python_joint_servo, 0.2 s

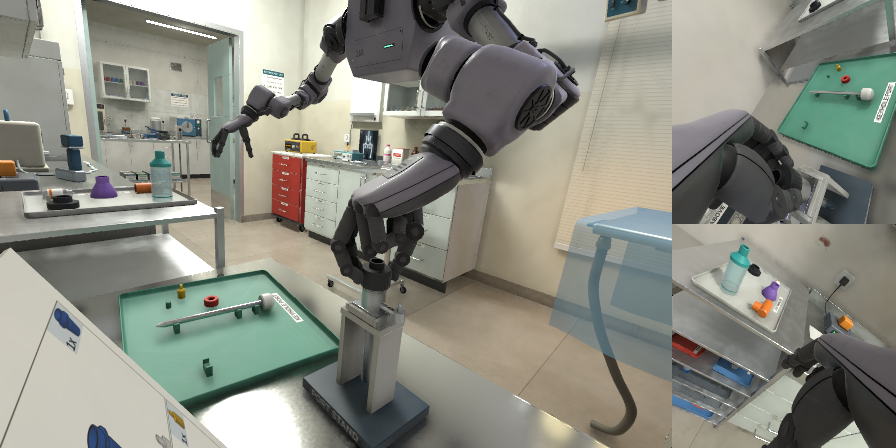R joints -41 61 132 14 -48 51, 344 -389 240, 0 0 -100, 100 0 0, 96, tips 15 -12 123, 26 105 124, 5 106 125, -16 106 122, -40 102 103. L joints 7 46 82 69 -63 -44, 479 515 180, 0 2 -100, -84 54 1, 24, tips 16 -30 124, 22 -68 125, 5 -71 125, -12 -42 56, -28 -39 51. Torso joints 627. Base. Camera 735 779 327, -57 -78 -26, -82 57 7
right.servo_j([-0.717, 1.066, 2.298, 0.244, -0.844, 0.892])
right.gripper.move(0.096)
right.move_thumb(0.015, -0.012, 0.123)
right.move_index(0.026, 0.105, 0.124)
right.move_middle(0.005, 0.106, 0.125)
right.move_ring(-0.016, 0.106, 0.122)
right.move_little(-0.040, 0.102, 0.103)
left.servo_j([0.127, 0.802, 1.426, 1.212, -1.106, -0.771])
left.gripper.move(0.024)
left.move_thumb(0.016, -0.030, 0.124)
left.move_index(0.022, -0.068, 0.125)
left.move_middle(0.005, -0.071, 0.125)
left.move_ring(-0.012, -0.042, 0.056)
left.move_little(-0.028, -0.039, 0.051)
torso.move(0.627)
base.move(0.000, 0.000, 0.000)

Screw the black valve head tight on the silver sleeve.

right.servo_j([-0.719, 1.069, 2.299, 0.243, -0.843, 0.897])
left.servo_j([0.337, 0.757, 1.170, 1.315, -1.395, -1.268])
left.gripper.move(0.010)
left.move_thumb(0.019, -0.066, 0.107)
left.move_index(0.020, -0.046, 0.118)
left.move_middle(0.005, -0.052, 0.118)
left.move_ring(-0.011, -0.041, 0.057)
left.move_little(-0.027, -0.039, 0.052)
